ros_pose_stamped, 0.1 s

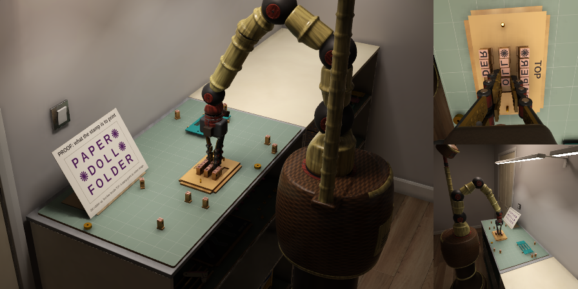R 467 25 975, -1 0 -100, 100 -2 -1, 15. Base. Camera -510 1759 2228, 42 -75 -51, -87 -49 0
pose: {position: {x: 0.4672, y: 0.0250, z: 0.9749}, orientation: {x: -0.714, y: -0.700, z: 0.002, w: 0.003}}
gripper: {position: 0.0152}
base: {forward: 0.0000, left: 0.0000, turn_left: 0.000}

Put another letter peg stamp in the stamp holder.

pose: {position: {x: 0.4676, y: 0.0261, z: 0.9712}, orientation: {x: -0.715, y: -0.700, z: 0.001, w: 0.002}}
gripper: {position: 0.0095}
base: {forward: 0.0002, left: 0.0001, turn_left: 0.000}
